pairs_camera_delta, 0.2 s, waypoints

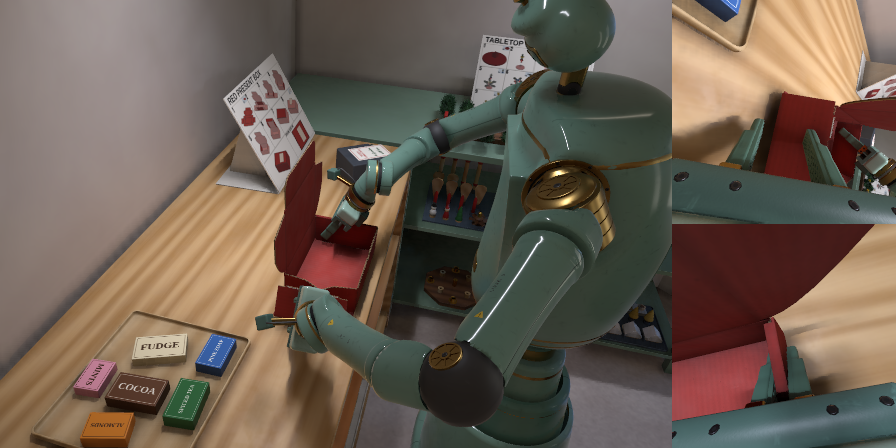R -21 20 1327, -56 60 58, 26 -53 81, 9. L -76 179 1041, -28 11 95, 20 -96 17, 47. Base. Camera 1597, 5 -82 -56

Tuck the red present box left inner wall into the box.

R: position x=-1 y=+1 z=+1 rotation rx=+0.3 ry=-0.1 rz=+0.9 grip=-3 | L: position x=+9 y=-23 z=+21 rotation rx=+5.4 ry=-1.2 rz=-0.4 grip=+3 | base forward=+0 left=+0 turn_left=+0.0
